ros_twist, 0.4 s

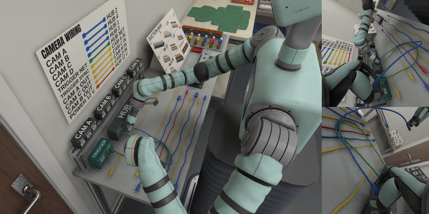R 520 61 33, 30 5 -95, -7 100 3, 6, tips 15 26 91, 15 51 91, 5 38 52. L 403 263 178, 34 12 -93, -35 94 0, 3, tips 15 -28 91, 16 -49 92, 6 -38 53. Base. Camera 166 607 829, 24 -65 -72, -94 -35 0

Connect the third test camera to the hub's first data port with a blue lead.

right_twist: {linear: {x: 0.005, y: 0.001, z: 0.000}, angular: {x: 0.00, y: 0.00, z: 0.00}}
right_gripper: {position: 0.000}
right_thumb: {thumb_x: 0.000, thumb_y: 0.002, thumb_z: -0.001}
right_index: {index_x: 0.001, index_y: -0.003, index_z: -0.002}
right_middle: {middle_x: 0.000, middle_y: 0.000, middle_z: 0.000}
left_twist: {linear: {x: 0.000, y: 0.000, z: 0.000}, angular: {x: 0.00, y: 0.00, z: 0.00}}
left_gripper: {position: 0.000}
left_thumb: {thumb_x: 0.000, thumb_y: 0.000, thumb_z: 0.000}
left_index: {index_x: 0.000, index_y: 0.000, index_z: 0.000}
left_middle: {middle_x: 0.000, middle_y: 0.000, middle_z: 0.000}
cmd_vel: {linear: {x: 0.000, y: 0.000}, angular: {z: 0.000}}
